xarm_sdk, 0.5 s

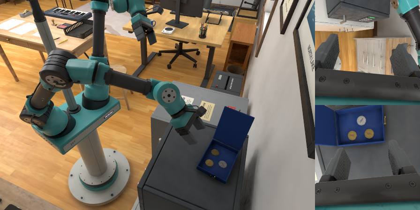R 807 12 148, 68 8 -73, 11 -99 0, 70. L 412 232 321, 67 -39 -64, 2 -84 54, 94. Camera 982 -473 754, -43 59 -68, 81 59 0
right.set_servo_cartesian([806.9, 12.0, 147.9, -179.8, -43.1, 6.3])
right.set_gripper_position(632)
left.set_servo_cartesian([412.2, 231.8, 320.8, 139.8, -33.5, 26.5])
left.set_gripper_position(850)

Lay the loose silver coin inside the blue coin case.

finish()
